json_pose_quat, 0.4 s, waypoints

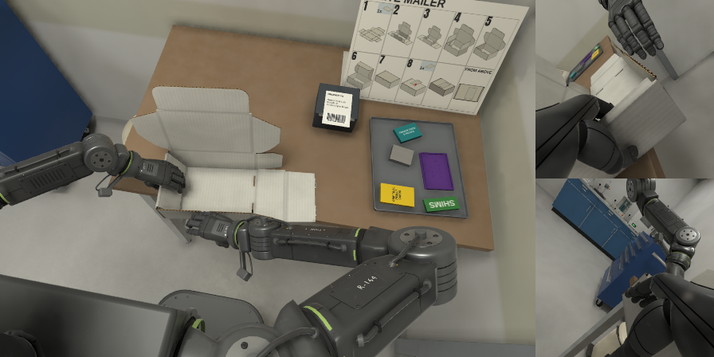R 307 -44 847, 6 30 -95, 16 94 31, 81, tips 13 -10 103, 17 89 104, 3 90 105, -11 90 101, -24 87 86. L 418 97 832, 1 -5 -100, -15 99 -6, 29, tips 13 -31 103, 17 -73 106, 4 -74 105, -11 -72 102, -23 -73 91. Base. Camera 124 -215 1652, 41 6 -91, 17 -98 1
{"right": {"position": [0.307, -0.044, 0.847], "rotation": [0.015, 0.085, 0.984, 0.156], "gripper": 0.081, "thumb": [0.013, -0.010, 0.103], "index": [0.017, 0.089, 0.104], "middle": [0.003, 0.090, 0.105], "ring": [-0.011, 0.090, 0.101], "little": [-0.024, 0.087, 0.086]}, "left": {"position": [0.418, 0.097, 0.832], "rotation": [0.004, -0.073, 0.997, -0.028], "gripper": 0.029, "thumb": [0.013, -0.031, 0.103], "index": [0.017, -0.073, 0.106], "middle": [0.004, -0.074, 0.105], "ring": [-0.011, -0.072, 0.102], "little": [-0.023, -0.073, 0.091]}, "base": [0.000, 0.000, 0.000]}

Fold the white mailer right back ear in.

{"right": {"position": [0.302, -0.075, 0.897], "rotation": [0.007, 0.071, 0.994, 0.082], "gripper": 0.080, "thumb": [0.012, -0.031, 0.090], "index": [0.018, 0.109, 0.090], "middle": [0.003, 0.110, 0.091], "ring": [-0.011, 0.108, 0.090], "little": [-0.026, 0.105, 0.070]}, "left": {"position": [0.418, 0.096, 0.830], "rotation": [0.003, -0.075, 0.997, -0.022], "gripper": 0.014, "thumb": [0.016, -0.055, 0.091], "index": [0.017, -0.056, 0.104], "middle": [0.004, -0.066, 0.104], "ring": [-0.011, -0.066, 0.102], "little": [-0.023, -0.072, 0.091]}, "base": [0.000, 0.000, -0.001]}
